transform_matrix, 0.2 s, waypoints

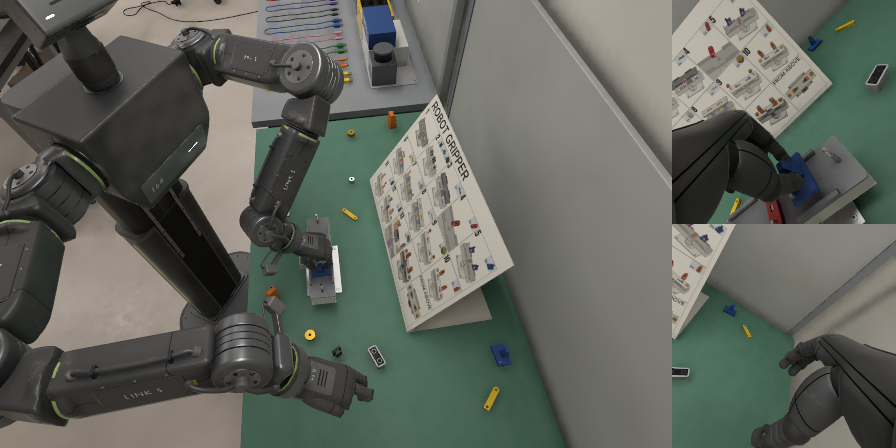R 619 -251 292, 0 0 -100, 96 26 0, 66, tips 13 0 104, 20 78 106, 5 79 105, -8 34 55, -18 33 50. L 451 -12 129, 0 0 -100, -86 -51 0, 3, tips 14 -28 105, 13 -50 106, 6 -38 54, -9 -35 48, -18 -35 44. Base. Camera 708 -342 912, -29 48 -83, 90 43 -7
right matrix: -0.264 0.965 -0.004 0.619 0.965 0.264 0.001 -0.251 0.002 -0.004 -1.000 0.292; gripper: 0.066; thumb: 0.013 0.000 0.104; index: 0.020 0.078 0.106; middle: 0.005 0.079 0.105; ring: -0.008 0.034 0.055; little: -0.018 0.033 0.050
left matrix: 0.512 -0.859 -0.001 0.451 -0.859 -0.512 0.002 -0.012 -0.002 0.000 -1.000 0.129; gripper: 0.003; thumb: 0.014 -0.028 0.105; index: 0.013 -0.050 0.106; middle: 0.006 -0.038 0.054; ring: -0.009 -0.035 0.048; little: -0.018 -0.035 0.044
base: 0.000 0.000 0.000

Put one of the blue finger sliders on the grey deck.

right matrix: -0.264 0.965 -0.003 0.619 0.965 0.264 0.000 -0.252 0.001 -0.003 -1.000 0.292; index: 0.020 0.079 0.105; ring: -0.009 0.034 0.055
left matrix: 0.496 -0.868 -0.005 0.450 -0.868 -0.496 -0.005 -0.012 0.002 0.007 -1.000 0.127; gripper: 0.000; thumb: 0.015 -0.038 0.102; index: 0.015 -0.041 0.103; little: -0.017 -0.034 0.045
